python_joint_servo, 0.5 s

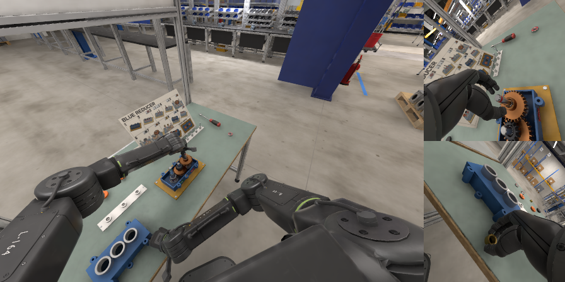R joints 41 12 -104 102 5 -59 61, 286 122 873, 1 0 -100, 62 78 0, 20, tips 12 22 105, 20 54 106, 5 55 106, -8 34 56, -18 33 50. L joints 73 6 -97 64 43 -51 60, 621 -54 998, 2 1 -100, -96 29 -2, 36, tips 13 -14 104, 21 -62 105, 6 -63 105, -8 -36 49, -18 -34 44. Torso joints 891. Base. Head -20 45. Camera 130 -28 1563, 66 -24 -71, -34 -94 0
right.servo_j([0.723, 0.203, -1.818, 1.775, 0.091, -1.036, 1.057])
right.gripper.move(0.020)
right.move_thumb(0.012, 0.022, 0.105)
right.move_index(0.020, 0.054, 0.106)
right.move_middle(0.005, 0.055, 0.106)
right.move_ring(-0.008, 0.034, 0.056)
right.move_little(-0.018, 0.033, 0.050)
left.servo_j([1.266, 0.109, -1.689, 1.124, 0.754, -0.897, 1.050])
left.gripper.move(0.036)
left.move_thumb(0.013, -0.014, 0.104)
left.move_index(0.021, -0.062, 0.105)
left.move_middle(0.006, -0.063, 0.105)
left.move_ring(-0.008, -0.036, 0.049)
left.move_little(-0.018, -0.034, 0.044)
torso.move(0.891)
base.move(0.000, 0.000, 0.000)
head.move(-0.352, 0.793)

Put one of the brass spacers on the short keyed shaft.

right.servo_j([0.723, 0.201, -1.818, 1.766, 0.095, -1.029, 1.056])
right.gripper.move(0.003)
right.move_thumb(0.013, 0.036, 0.101)
right.move_index(0.019, 0.050, 0.104)
right.move_middle(0.005, 0.050, 0.103)
right.move_ring(-0.008, 0.034, 0.052)
right.move_little(-0.017, 0.033, 0.047)
left.servo_j([1.258, 0.263, -1.674, 1.236, 0.780, -0.874, 0.997])
left.move_thumb(0.012, -0.015, 0.105)
left.move_index(0.020, -0.064, 0.105)
left.move_ring(-0.008, -0.034, 0.054)
left.move_little(-0.017, -0.033, 0.049)
